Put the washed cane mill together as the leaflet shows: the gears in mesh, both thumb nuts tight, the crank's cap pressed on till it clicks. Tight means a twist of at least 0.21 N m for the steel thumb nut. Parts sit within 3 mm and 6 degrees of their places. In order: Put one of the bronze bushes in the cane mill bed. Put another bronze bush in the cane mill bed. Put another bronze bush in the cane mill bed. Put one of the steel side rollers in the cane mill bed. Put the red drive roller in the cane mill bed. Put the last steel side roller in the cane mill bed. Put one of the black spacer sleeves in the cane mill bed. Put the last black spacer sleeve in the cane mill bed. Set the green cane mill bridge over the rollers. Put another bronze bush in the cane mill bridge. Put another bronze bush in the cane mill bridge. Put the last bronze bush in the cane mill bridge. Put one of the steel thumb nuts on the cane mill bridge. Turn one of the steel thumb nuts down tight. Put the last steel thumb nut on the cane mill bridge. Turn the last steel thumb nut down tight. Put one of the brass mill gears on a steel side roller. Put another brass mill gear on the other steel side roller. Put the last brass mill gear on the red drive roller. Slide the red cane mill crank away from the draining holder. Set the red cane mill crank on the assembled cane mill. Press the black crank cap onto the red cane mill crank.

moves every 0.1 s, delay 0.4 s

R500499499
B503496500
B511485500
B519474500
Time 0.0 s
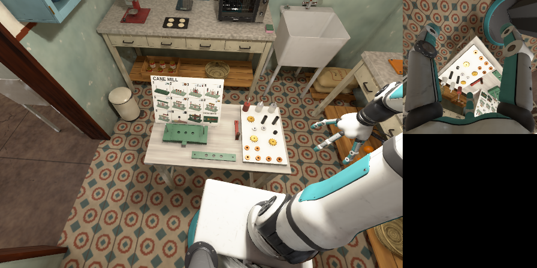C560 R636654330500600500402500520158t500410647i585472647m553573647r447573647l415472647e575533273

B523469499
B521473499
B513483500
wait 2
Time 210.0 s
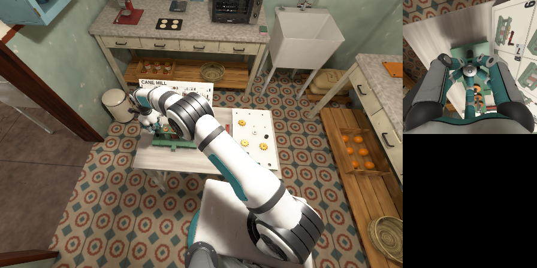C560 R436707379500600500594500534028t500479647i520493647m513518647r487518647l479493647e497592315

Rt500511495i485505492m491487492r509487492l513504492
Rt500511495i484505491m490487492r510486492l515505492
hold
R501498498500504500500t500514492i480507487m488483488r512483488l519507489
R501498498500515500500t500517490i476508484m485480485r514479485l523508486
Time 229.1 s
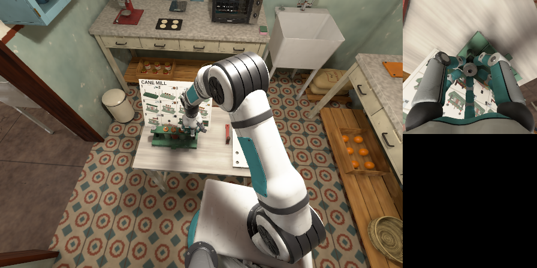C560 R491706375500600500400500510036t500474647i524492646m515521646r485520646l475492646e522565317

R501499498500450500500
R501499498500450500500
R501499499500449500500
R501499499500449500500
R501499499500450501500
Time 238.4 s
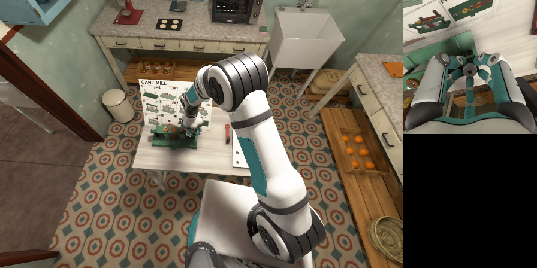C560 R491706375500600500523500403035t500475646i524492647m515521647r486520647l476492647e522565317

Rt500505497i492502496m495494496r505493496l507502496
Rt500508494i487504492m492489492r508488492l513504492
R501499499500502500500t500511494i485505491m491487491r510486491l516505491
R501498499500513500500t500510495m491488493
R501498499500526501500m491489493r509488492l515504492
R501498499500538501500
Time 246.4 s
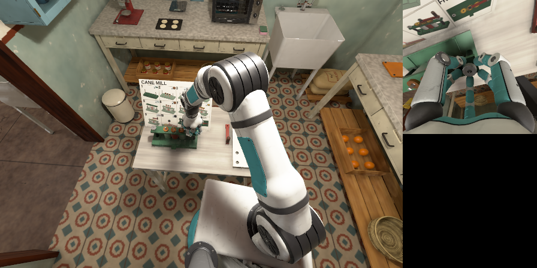C560 R492706375500600500523500403035t500475646i524492646m515521646r485521646l476492646e522565317

hold
Ri496501500m498496500r502496500l504501500
Rt500504500i496501500m497496500r503496500
Rt500499500i496501500r500501500l500499500
R501499499500503500500t500499500i499500500m499499500r501499499l502501499
R501499499500513500500t500504498i494502496m496495496r505494496l508503496
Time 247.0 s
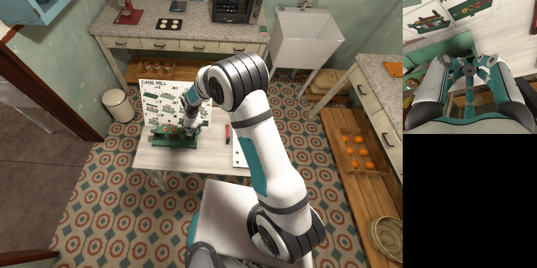C560 R492706375500600500523500403028t500478646i520493646m513518646r487518647l479493647e522565317

R500499499500525500500t500508496i490504494m493491494r508490494l513504494
R500499499500538500500
R501499499500547500500t500506497
R501499499500550500500t500507497i489504494m492491494r507489494l513503494
R501498499501551500500t500508497i487505493m491489493r508487493l515503493
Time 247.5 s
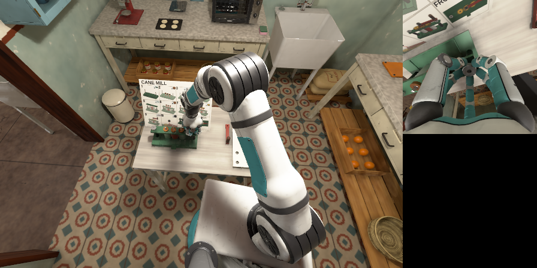C560 R492706375500600500503500400025t500479646i518493646m512516646r488517646l479494646e522565317

R501498500501551500500t500509496i486505492m490488492r508487492l515503492
R501499500500551500500
R501499500500551500500l515503492
R501498500500550500500m490489492
R501498500501550500500
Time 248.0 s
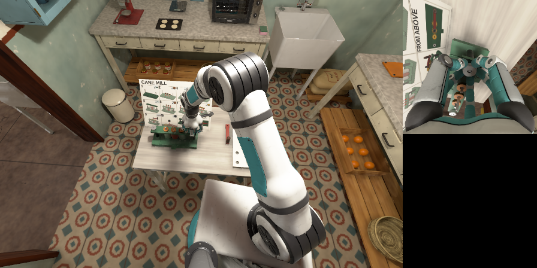C560 R492707375500600500421500439025t500480646i518493646m513516646r489517646l480495646e522565317

R501499500501551500500
R501498500500551500500
R502498500500551500500i487506492
R502499500500551500500
R502498499501550500500
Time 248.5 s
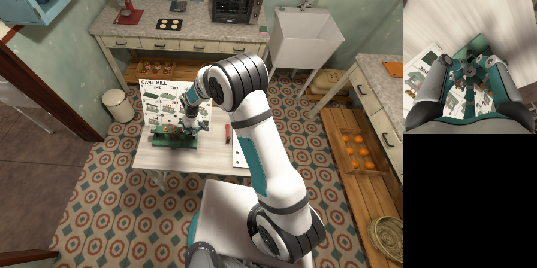C560 R491707375500600500405500532024t500480646i518493646m513516646r489517646l480495646e522565317

R502498499501550500500
R502499499500551500500
R502498499500551500500
R502498499500551500500
R502499499500551500500
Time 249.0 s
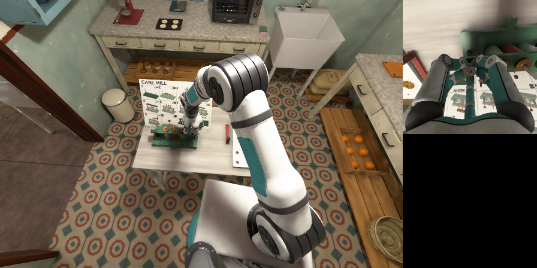C560 R492707375500600500473500596024t500480646i518493646m513516646r489517646l480495646e522565317

R502498499501550500500
R502498499501550500500i487507493l515502493
R502499499500551500500
R501498499500551500500
R501498498500551500500
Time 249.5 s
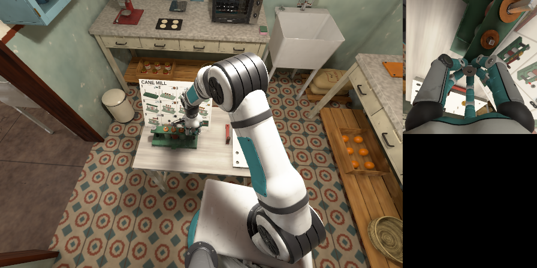C560 R492707375500600500565500576024t500480646i518493646m512515646r489516646l480494646e522565317

R501499498500551500500
R501499499500550500500
R501498499501551500500
R501498499501551500500m490490493l516504492
R501499499500538500500
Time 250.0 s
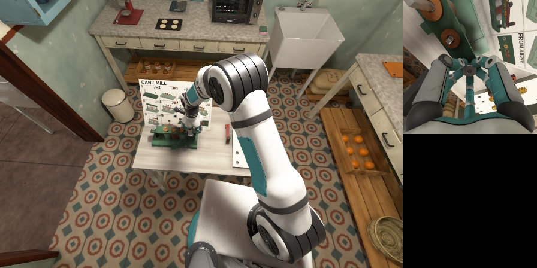C560 R491707375500600500599500488024t500480646i518494646m512515646r488516646l480494646e522565317

R501499499500517500500
hold
hold
hold
hold
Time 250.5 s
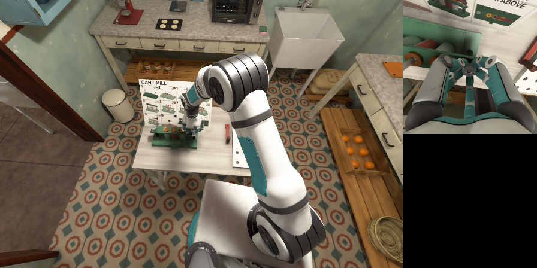C560 R492707375500600500566500425024t500480646i518494646m512516646r488516646l480494647e522565317

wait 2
R500499499500499500500t500507497i491504496m494492496r507491495l511503495
R500499499500497500500t500502499i497501499m498498499r502497499l503501499
R501499499500487500500t500499500i500499500m500500499r499500500l499500500
R501500499500475500500i501500500m500500499
R501500498500463500500t500499499i501500499m500500499r500500499
R501499498500454500500t500499500m501501500r500501500l499500500
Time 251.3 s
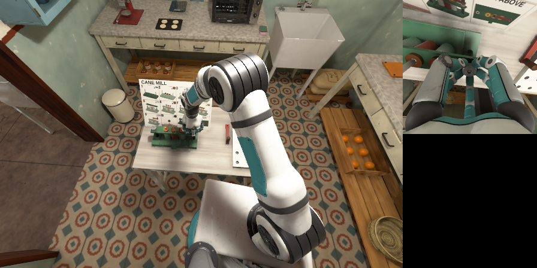C560 R491707375500600500568500426025t500480646i519494646m512516646r488517647l480494647e522565317

R501499499500450500500t500497500i503498500m502502500r500503500l497499500
R501499499500449500500m502502500
R501499498500449500500
R500498499500450500500i502499500m501502501r499501500
R500498499500450500500r499501500
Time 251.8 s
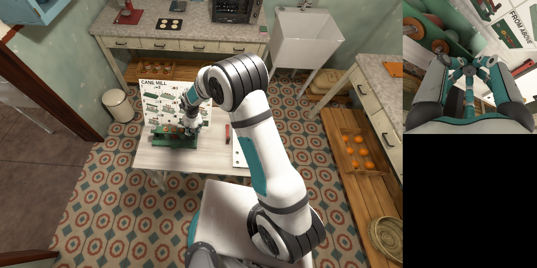C560 R492707375500600500600500500031t500476646i521493646m513518646r486519646l477493647e522565317

R501499499500449500500
R501499499500449501500t500499500i501500500m501501500
R501499499500449501500
R501499499500449500500
R501499499500449500500
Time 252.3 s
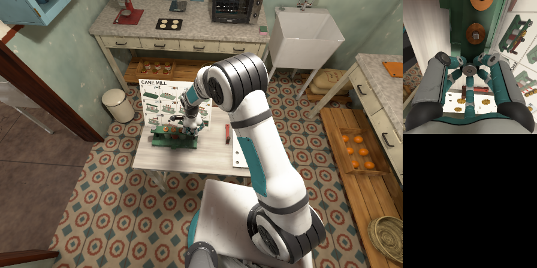C560 R491707375501600500563500577034t500475646i524492646m514520647r485520647l475493647e522565317

R501499498500449500500
R501499498500450500500
R500499499500450500500
R500499499500449500500
R501499499500449500500
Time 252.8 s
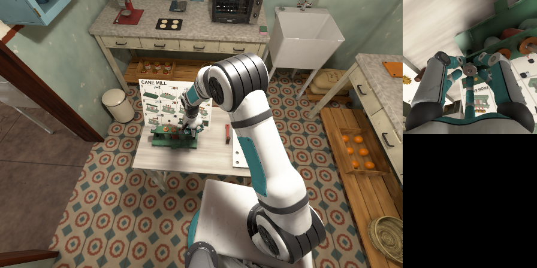C560 R492707375500600500471500596036t500474646i524492646m515521646r485521647l475493647e522565317

R501499499500449500500
R501498499500449500500
R501498499500449500500
R501499498500450500500
R501499498500450500500
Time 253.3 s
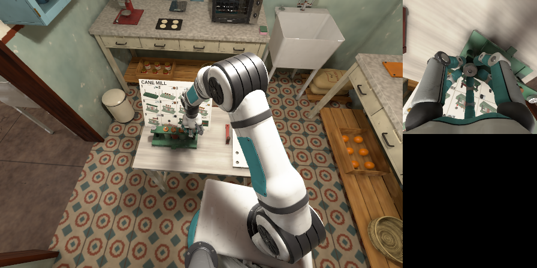C560 R491707375500600500404500529036t500474646i524492646m515521646r485521647l475493647e522565317

R501499499500449500500
R501499499500449501500
R501499499500449501500
R501499499501449500500
R500499499501449500500
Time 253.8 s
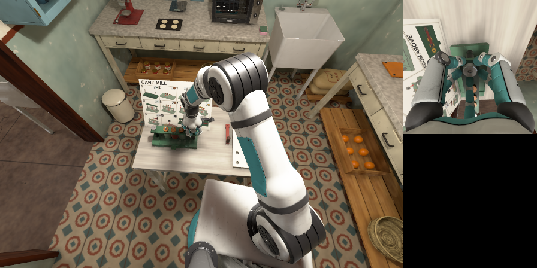C560 R492707375500600500429500429036t500474646i524492646m515521646r485521647l475493647e522565317

R500499498500450500500
R501498499500464500500
R501498499500484500500
R501499499
hold
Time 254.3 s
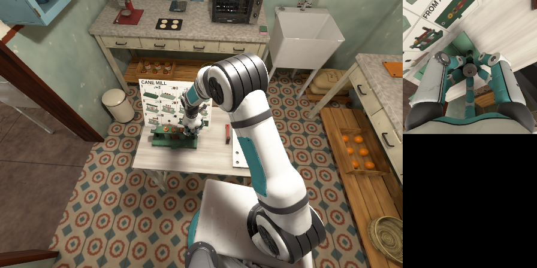C560 R491707375500600500510500400036t500474646i524492646m515521646r485521647l475493647e522565317

Rt500499500i501500500l501500499
Rt500503500i498501500m498497500r502497500l505501499
Ri496501501m497496500r503496500l505501500
Rt500504500r503496500
Rt500504501i496501500m497496500r503496500l504501500
Rt500504501i494502500m497496500r500500499l500500499
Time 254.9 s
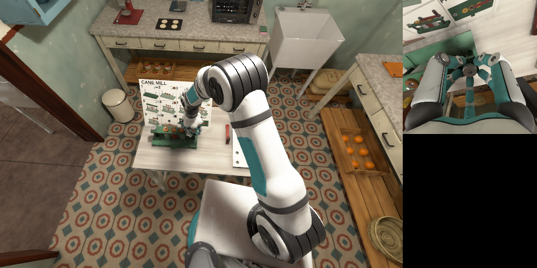C560 R492707375500600500524500403035t500474646i524492646m515521646r485520647l477493646e522565317

Rt500504501m500500499l499500500
Rt500502499i496501498m497497498r503495498l505502498
Rt500505496i492503495m494492495r507489495l512504495
Rt500507495i490503493m493489494r509487493l514504493
Rr508489494l512504494
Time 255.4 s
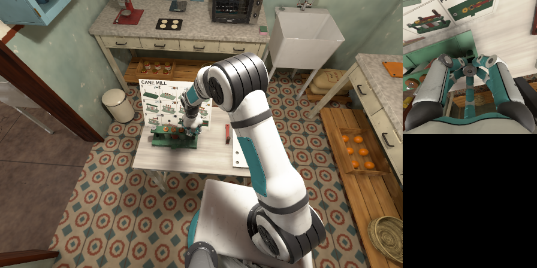C560 R492707375500600500523500403027t500479647i520493648m512517647r487518647l479493647e522565317

R501498499500508500500m493491495
R501498499500520500500i490504495r507490495l511505495
R501498499500532500500r506490495
R501498499501543500500
R501499499501549500500i489505494m492491494r506488494l512504494
R501499499500550500500t500508496i488505493m491490493r507487493l513505493
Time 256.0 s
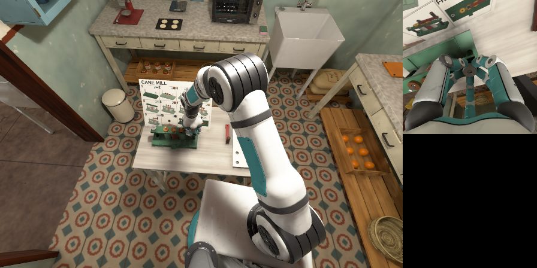C560 R492707375500600500509500400025t500480646i519493646m512516646r489517647l481494646e522565317

R501499499500551500500t500510495i485506492m490488492r508485492l515505492
R501499499500551500500l515506492
R501498499500550500500
R501498499500551500500
R501499499500551500500
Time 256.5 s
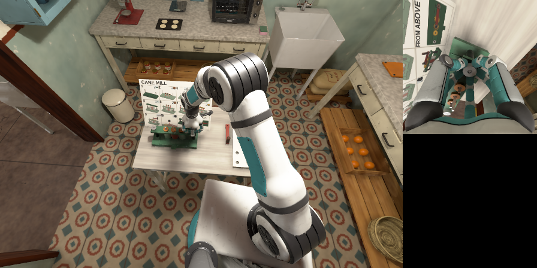C560 R492707375500600500427500432025t500480646i519494646m512516646r488517647l481494647e522565317

R501499499500550500500
R501499499500550499500
R501499500500551499500
R501499500500551500500
R501498499500551500500
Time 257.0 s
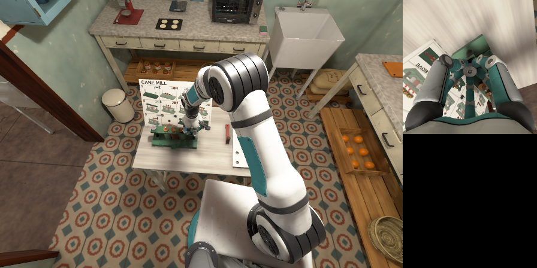C560 R492707375500600500405500531024t500480646i519494646m512516646r489517647l481494647e522565317

R501498499500551500500
R501499499500550500500
R501499499501550500500
R501498499501551500500
R501499499500551500500
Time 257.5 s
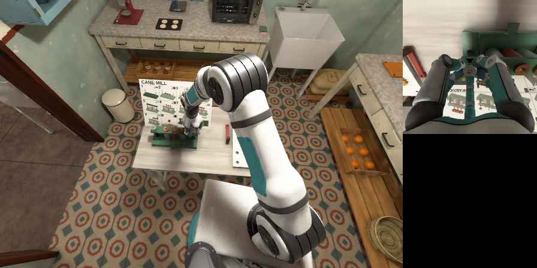C560 R491707375500600500473500596024t500480646i519493647m512516646r489517647l481493647e522565317

R501499499500551500500
R502498499500551500500
R502499499500550501500
R501499499500550501500
R501498499500551500500
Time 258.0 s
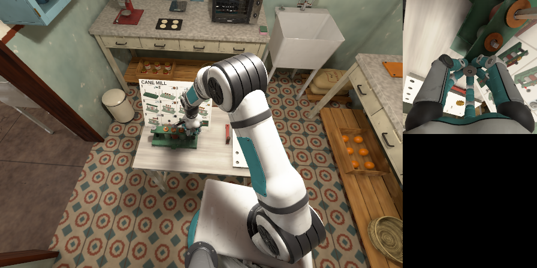C560 R491707375501600500557500582024t500480646i519493647m512516646r489517647l481493647e521566317

R501499499500551500500
R501499499501551500500
R501499499501551500500
R501499499500551500500
R501499499500547500500t500507496i490505494m492493495r503489494l511504494
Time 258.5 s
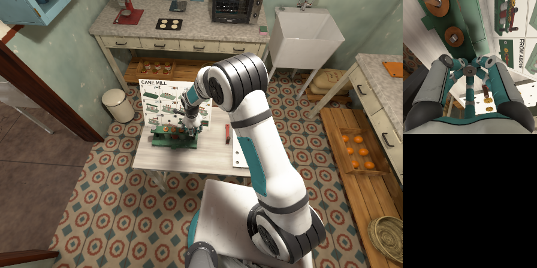C560 R491707375500600500599500489024t500480646i519493646m512516646r489517647l481493647e522566317

R501499499500528500500m491494495r503488494
Rt500508496i489507494m489493495r503486494l513503494
Rt500510495i488508493m488493493r504484492l515501492
Ri487509492m487492492r504482491l517501491
Rt500507497i491506495m491493495r504488495l512501495
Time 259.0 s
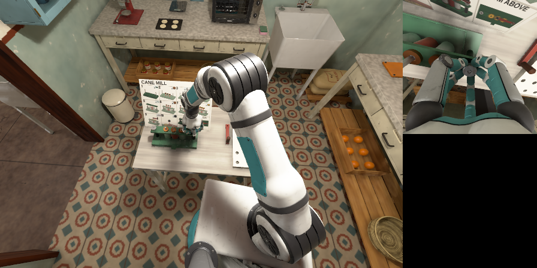C560 R491707375500600500567500426025t500480646i518492646m513515646r490518647l480496647e522566318

Rt500502499i497502499m497498499r501497499l503501499
R501498499501497500500t500499500i501500500m500501500r500501500l499500500
R501499499501488500500m500501500
R501499499500477500500t500499500i501500500m500501500r499500500l499500500
R501499499500464500500i501500500m501501500r499501500
R501499499500454500500t500497500i503499500m502502500r498503500l497500500
R501499498500451500500m503503499r498504499l497500499
